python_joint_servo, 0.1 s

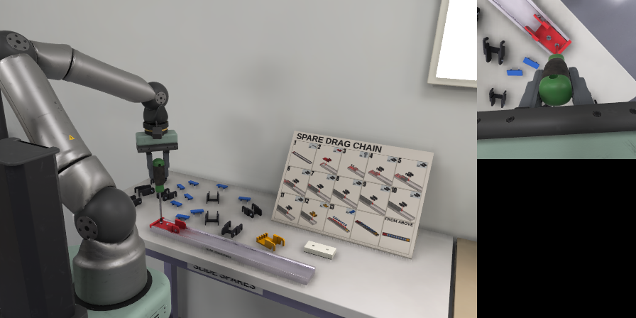R joints -97 40 -95 125 -136 -66 -67, 379 147 182, 1 -1 -100, -73 69 -1, 32. Torso joints 530. Base. Camera -469 -567 603, 83 45 -32, 48 -88 2
arm.servo_j([-1.690, 0.696, -1.655, 2.188, -2.371, -1.145, -1.177])
arm.gripper.move(0.032)
torso.move(0.530)
base.move(0.000, 0.000, 0.000)

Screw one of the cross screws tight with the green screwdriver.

arm.servo_j([-1.683, 0.738, -1.668, 2.192, -2.336, -1.169, -1.053])
arm.gripper.move(0.022)
